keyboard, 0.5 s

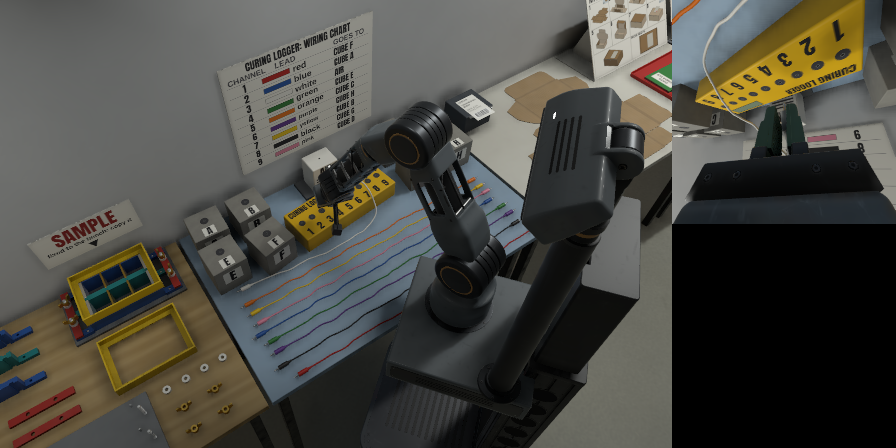R -57 1085 948, -11 86 50, -96 3 -27, 10. Base. Camera 1242, -3 78 62, 100 4 0

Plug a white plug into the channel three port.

> a20 f36 w14 q2 x10
